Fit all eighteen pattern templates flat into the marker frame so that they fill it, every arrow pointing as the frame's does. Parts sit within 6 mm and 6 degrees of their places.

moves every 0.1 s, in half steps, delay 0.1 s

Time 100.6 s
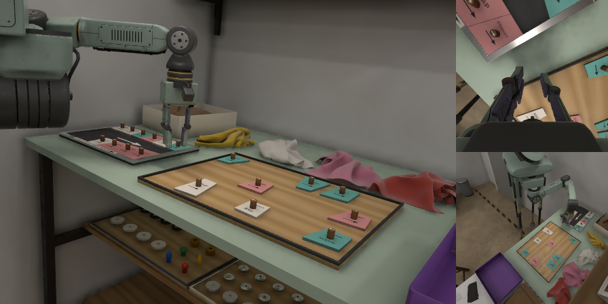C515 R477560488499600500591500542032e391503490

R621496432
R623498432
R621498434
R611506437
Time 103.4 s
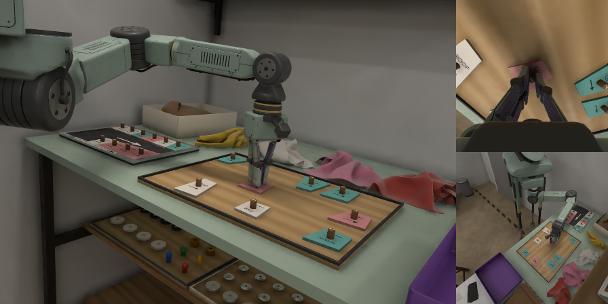C515 R525570461500600500591500542011e441511495

Re509574507
Re512574503
hold
R500498500
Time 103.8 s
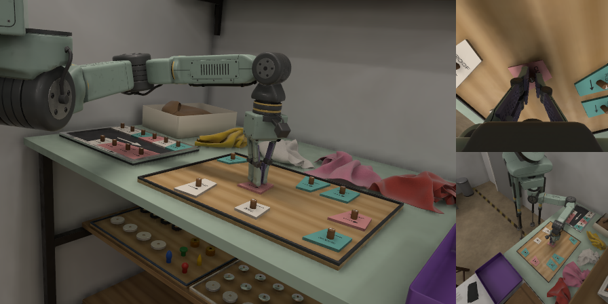C515 R525570461500600500591500542011e442524496

R500492500e508520499
R494480503e498500500
R483470510e480468504
R463460524e449426507
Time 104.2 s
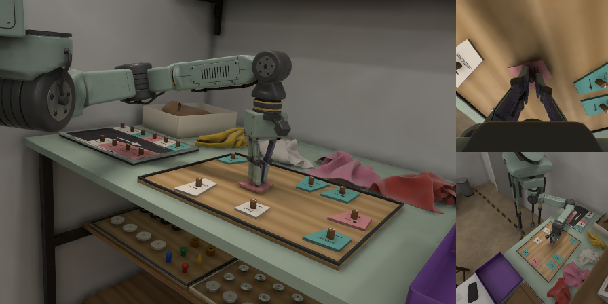C515 R524567462500600501591500542011e441523496

R444462535498500500497e429432507
R423470549498500502497e407462509
R401476561498500500497e381472504
R389484567e368468495
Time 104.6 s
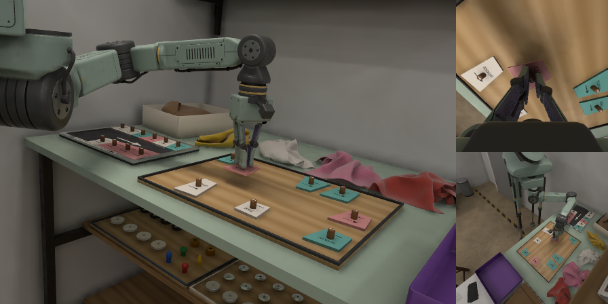C515 R508560472501600500591500542011e422513498

R383490569
R385496565
R383498563
R385496563e381488460
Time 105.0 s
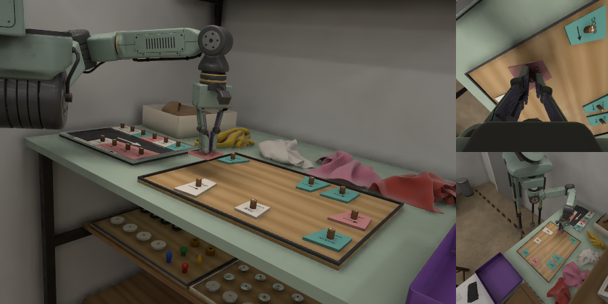C515 R487558484501600500591499542011e394513494

R391496565e392474451
R386500571e397490447
R380504572500498502500e403518448
R378502574e411534449
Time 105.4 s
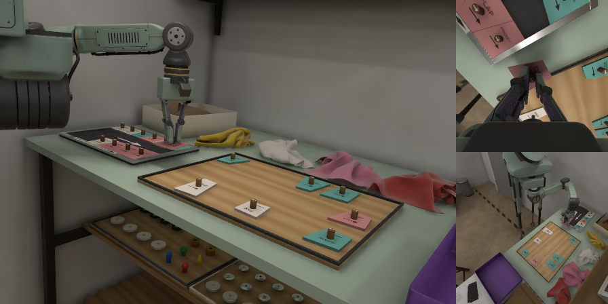C515 R463558498501600500591499542011e372512483

R382498573e426538452
R384498573e438528454
R386498571e446518454
R387498569
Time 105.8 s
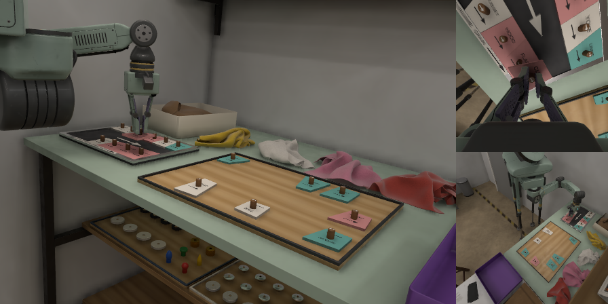C515 R439558512501600499591500543011e358518473

R387498567
R393504564e473532473
R400512558e483566486
R417522548e498586498
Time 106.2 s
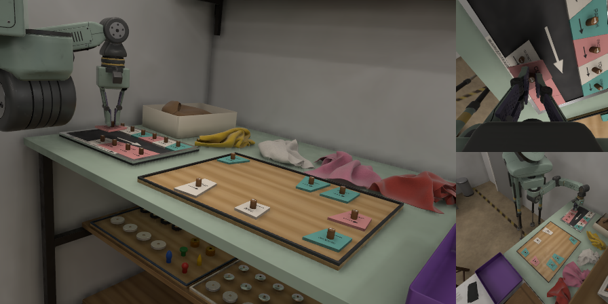C515 R416558526501600499591500542011e351525467

R436530538e504582500
R461532524e506558501
R480532514e506540501
R495520508e504520500
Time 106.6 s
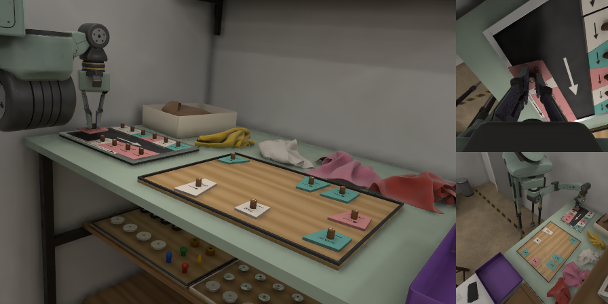C515 R403564532501600499590500543011e352538467

R500516502e504520500
R502512500e504520500
R502508500
hold
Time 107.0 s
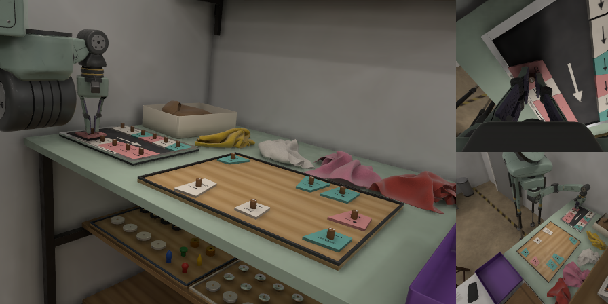C515 R403567533500600500591500543011e353541467

R498502502
R498502502
hold
hold
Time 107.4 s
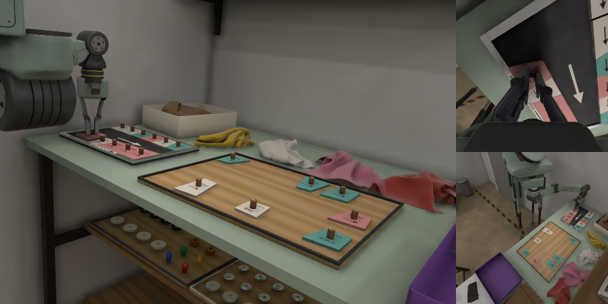C515 R403568533500600500590500543011e353541467

hold
R500502500
R500506502
R498508502
R498508500
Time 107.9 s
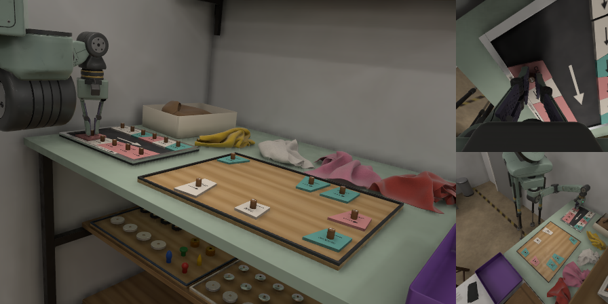C515 R403569533500600500590500543011e353542467

R498506496e500516496
R501504494e504522498
hold
R500502498
